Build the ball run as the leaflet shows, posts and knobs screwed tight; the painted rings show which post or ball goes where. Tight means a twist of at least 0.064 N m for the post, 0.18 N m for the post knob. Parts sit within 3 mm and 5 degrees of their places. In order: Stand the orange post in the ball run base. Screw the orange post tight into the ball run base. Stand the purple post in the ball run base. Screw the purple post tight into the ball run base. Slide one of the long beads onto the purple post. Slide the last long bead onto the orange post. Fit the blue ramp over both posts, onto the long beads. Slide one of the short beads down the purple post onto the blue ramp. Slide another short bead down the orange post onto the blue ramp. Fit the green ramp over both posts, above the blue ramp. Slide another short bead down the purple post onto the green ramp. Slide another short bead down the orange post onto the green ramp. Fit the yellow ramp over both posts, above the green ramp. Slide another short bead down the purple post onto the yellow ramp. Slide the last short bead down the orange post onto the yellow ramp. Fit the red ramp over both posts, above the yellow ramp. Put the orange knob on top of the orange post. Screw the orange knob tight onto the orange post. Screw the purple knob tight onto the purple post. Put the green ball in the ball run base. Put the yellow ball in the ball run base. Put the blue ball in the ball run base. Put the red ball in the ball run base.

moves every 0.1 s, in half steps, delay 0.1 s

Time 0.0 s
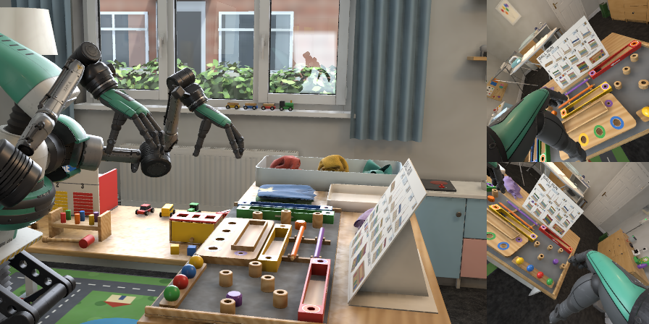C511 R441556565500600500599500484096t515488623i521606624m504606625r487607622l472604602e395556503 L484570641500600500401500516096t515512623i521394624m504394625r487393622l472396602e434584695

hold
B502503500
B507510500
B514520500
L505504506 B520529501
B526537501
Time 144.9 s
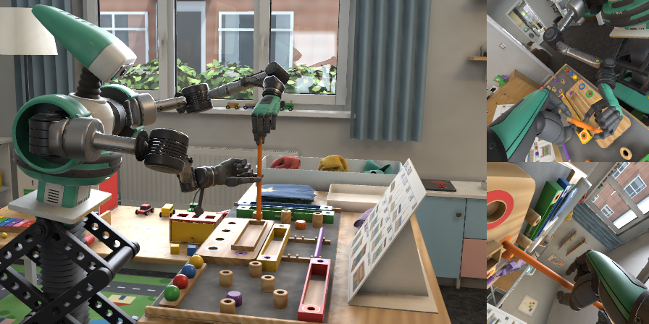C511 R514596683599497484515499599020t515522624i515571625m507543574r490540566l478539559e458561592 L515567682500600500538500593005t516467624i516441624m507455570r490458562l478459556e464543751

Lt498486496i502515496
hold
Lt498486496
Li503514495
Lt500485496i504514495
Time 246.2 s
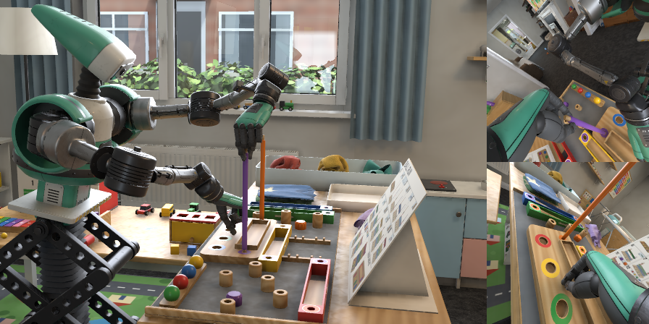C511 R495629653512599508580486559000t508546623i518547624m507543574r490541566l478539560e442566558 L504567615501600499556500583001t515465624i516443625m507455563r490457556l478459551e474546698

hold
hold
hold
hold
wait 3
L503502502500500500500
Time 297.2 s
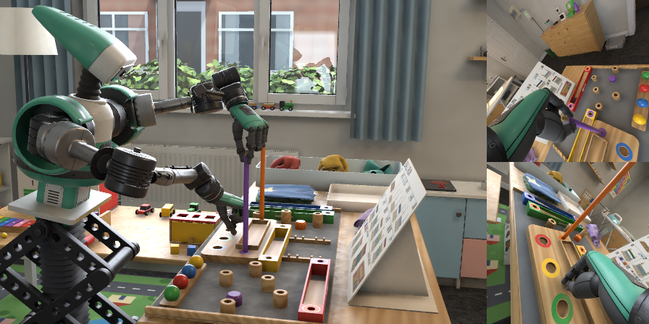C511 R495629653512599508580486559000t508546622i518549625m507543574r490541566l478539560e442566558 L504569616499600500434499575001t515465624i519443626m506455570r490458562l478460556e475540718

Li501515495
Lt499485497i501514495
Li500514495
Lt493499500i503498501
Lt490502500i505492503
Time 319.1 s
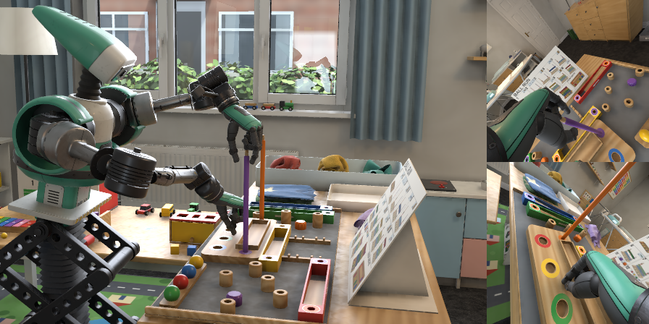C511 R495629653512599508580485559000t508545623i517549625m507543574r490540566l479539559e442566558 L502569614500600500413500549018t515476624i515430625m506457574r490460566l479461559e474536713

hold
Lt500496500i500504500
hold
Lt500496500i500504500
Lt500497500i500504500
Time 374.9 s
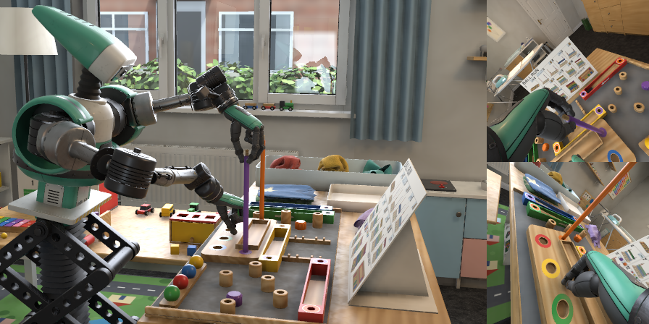C511 R495629653513599508579485559000t508548623i517547624m506544574r490540566l479539559e442567558 L504569616500600500406500533005t515463625i523442625m506445626r490457556l478458551e474537711

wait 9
L504504501500506500500
L506504502500514500500
L506504502500520500500t502486495i499507497m500506497
L504504501500520500500t502484494i499508497m500507497
L504504501500518500500t502482493i498509496
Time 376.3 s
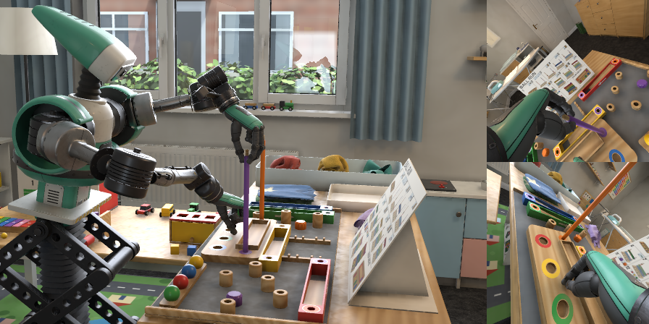C511 R495629653513599508579485559000t508548623i517547624m506544574r490540566l479539559e442567558 L504569616500600500409500541005t516464625i523442625m506446625r490457556l478458551e474538713

L504504501500518500500t501481493
L503504500500520500500t501483494m500506497
L503502500500520500500t500481493i498510496m500507497
L504502501499518502500m500506497
L504504501499518502500e500496497
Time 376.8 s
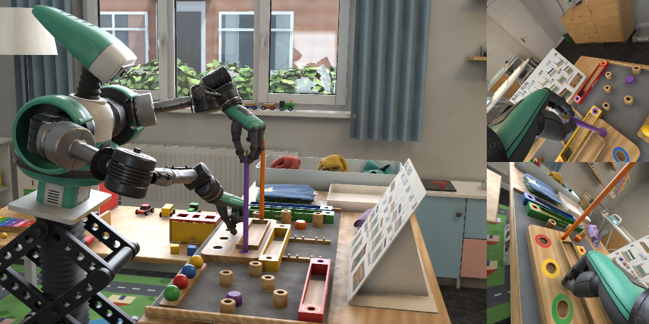C511 R495629653513599508579485559000t507547623i517547624m506544574r490540566l479539559e442567558 L504569616501600501417500557004t517463625i523442625m506447625r490457556l478458551e475540715

L503504500500520500500i499511496
L503502500500520500500
L504502501499520502500t497484494i499510497m500504498
L504502501499518502500t497482493i498511496m500505497
L503502500500514500500t496482493
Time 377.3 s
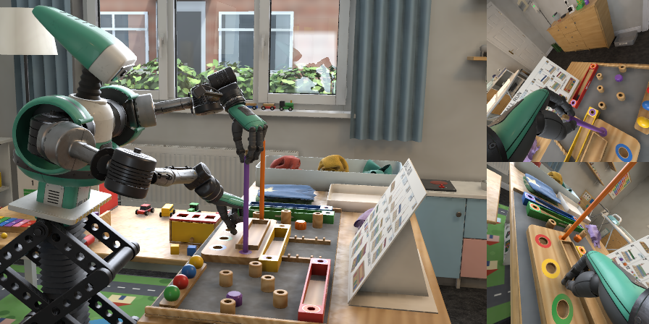C511 R495629653513599508580485559000t508548623i517547624m506544574r490540566l479539559e442567558 L504569617500600500430500571003t518463624i524442625m506447625r490457556l478458551e475542718

L503502500500510500500
L503502500500506500500
L503502500499506502500
L503502500499506502500t495483493
L503502500500508500500
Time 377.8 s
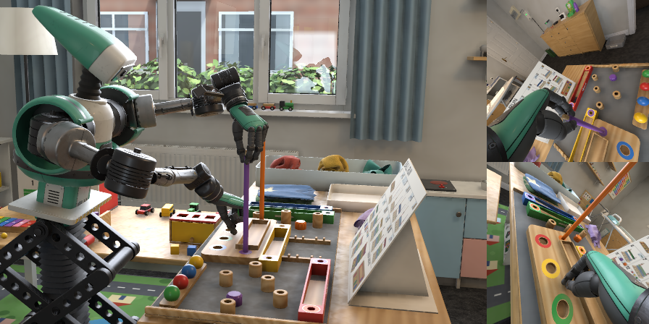C511 R495629653513599508580485559000t508547623i517547624m506544574r490540566l479539559e442567558 L504569617500600501435500576003t518462624i524442625m506447625r490457556l478458551e475543719

L503502500500508500500
L503502500500506500500t494483493m500504498
L503502500499506502500
L503502500499506502500
L503502500499506502500
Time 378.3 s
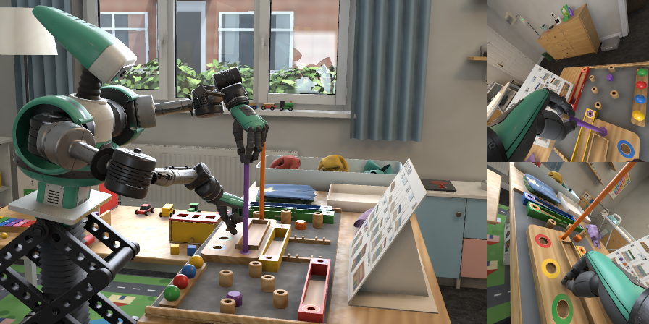C511 R495629653513599508580485559000t508548623i517547624m506544574r490540566l479539559e442567558 L504569617501600501440500580003t518462624i524442625m506447625r490457556l478458551e475543719

L503502500500508500500t493483493
L503502500500508500500
L503502500500506500500
L503502500499506502500t492483493
L503502500499506502500
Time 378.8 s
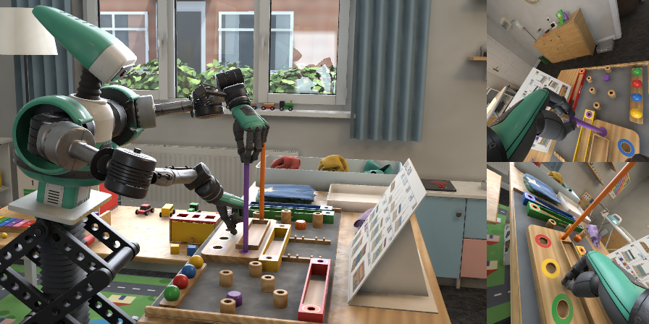C511 R495629653513599508580485559000t508548623i517547624m506544574r490540566l479539559e442567558 L504569617501600501444500583003t518462624i524442625m506447625r490457556l478458551e475544719

R503502502 L503504502500498500500
hold
L502502501t504486495i497512495
R502504501 L502502501
Lt507486496
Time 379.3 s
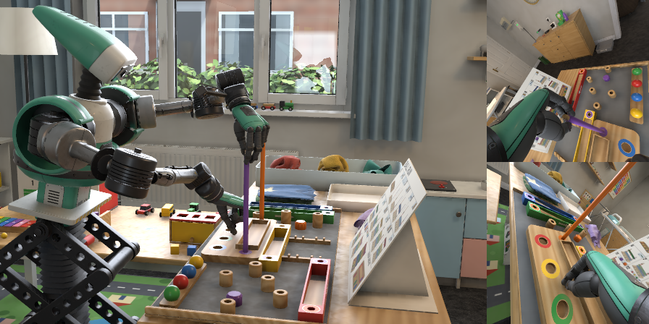C511 R495629653512599508580485559000t507547623i517547624m506544574r490540566l479539559e442567558 L504569617501600501444500583000t508460623i524442625m506448625r490457556l478458551e475544719

Lt506492498i497509497m500502500
Lt507491498
Lt507491497i498510496
Lt508491497
Lt509490497
Lt509488496i497511496m500502498
Lt510485495i496512495m500503498
Lt510484495i496513495m500504498
Lt511484495
Li498512495
Lt512485494
hold
Lt513485494i496514494
hold
Li497513495
Lt514484494
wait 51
Lt514483494m499505498
hold
hold
Lt514484494m500506496
hold
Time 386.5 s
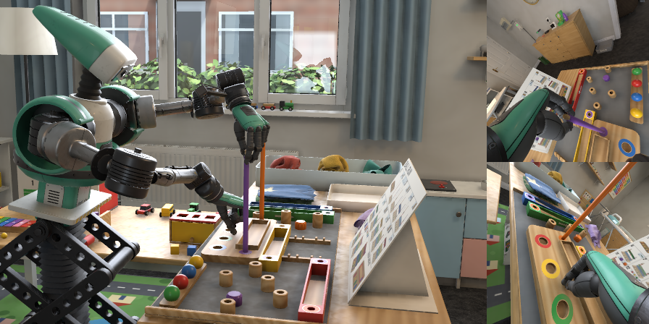C511 R495629653512599508580485559000t507546623i517547624m506544574r490540566l479539559e442567558 L504569617501600501445500583000t511460623i524442625m506450624r490457556l478458551e475544719

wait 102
R503500500 Lt511486495i497511496m500505497
R502496501t507493502i499507502 Lt505494499i499505499m500502499
R502490501t506484502i498517503 Lt500501500i500499500m500499500
R500482500t506481502i498523502 Lt500501500
R498474499t505478502i497523501 Lt501502500i500499500m500498500
R496468499t503488499i499513498 L502500501t501502500i500498500m500497500
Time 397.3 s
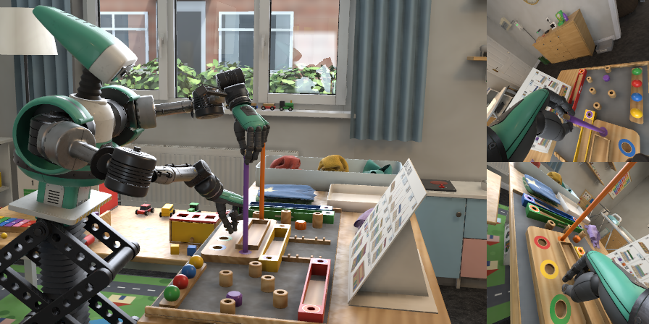C511 R495626653512599508580485559003t512534625i516560627m506544574r490540566l479539559e442566557 L504569617501600501445500583003t510462624i524440626m506449624r490457556l478458551e475544719

R494460498t502494499 L502490501t501504500i500496500m500494500
R492456497 L502474501t503510500i499490499m500486500r500502503l500501501
R490460487504502505500 L502450501t503514501i499487500m500480500r500502506l501502505
R485470476509504512500e464476458 L502434507499498502500t503512501i500491500m500484501r500501504l500502504
R482478467515506516500e453480450 L508440533496490505500i500498500m500493501r500500503l501502504
